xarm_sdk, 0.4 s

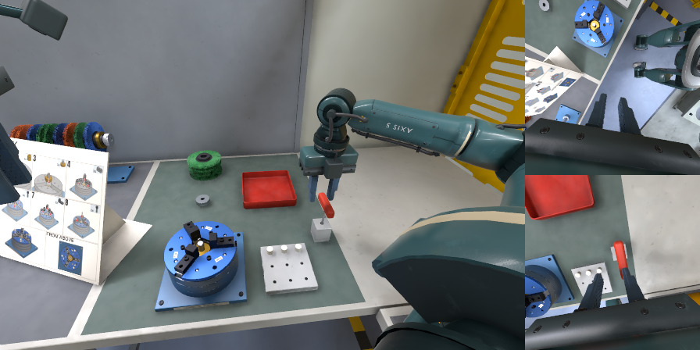R 366 -428 158, 0 0 -100, -50 -86 0, 34. L 398 31 380, 0 0 -100, -96 27 0, 22. Base. Head -37 34. Camera 99 -53 516, 66 -50 -57, -60 -80 0
right.set_servo_cartesian([366.0, -428.4, 157.9, -179.9, 0.2, -30.3])
right.set_gripper_position(265)
left.set_servo_cartesian([398.0, 31.0, 379.7, -179.8, 0.1, -105.5])
left.set_gripper_position(169)
base.move(0.0, 0.0, 0.0)
head.move(-37.1, 34.5)

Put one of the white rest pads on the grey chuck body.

right.set_servo_cartesian([382.0, -338.5, 109.3, -179.9, 0.3, -30.3])
left.set_servo_cartesian([398.6, 31.1, 379.3, -179.8, 0.1, -105.5])
base.move(0.1, -0.2, 0.0)
